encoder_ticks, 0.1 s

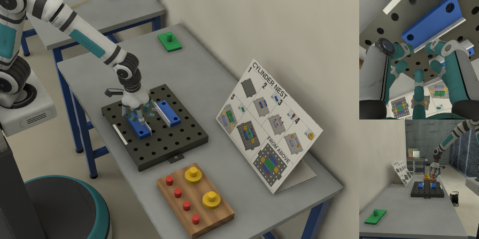R joints 43 12 119 9 43 -45, 420 -304 144, 15 -1 -99, 99 -7 15, 41, tips 0 -28 147, 27 -9 148, 17 23 148, -17 23 148, -29 -10 148. Torso joints 673. Base. Camera -126 -1420 1372, 38 59 -71, 84 -54 0
2541,2180,3406,2145,2532,1532,41,0,-28,147,27,-9,148,17,23,148,-17,23,148,-29,-10,148,673,0,0,2048

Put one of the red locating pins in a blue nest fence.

2561,2192,3398,2127,2503,1596,24,0,-22,145,16,-5,143,10,13,144,-10,13,143,-18,-6,144,673,0,0,2048
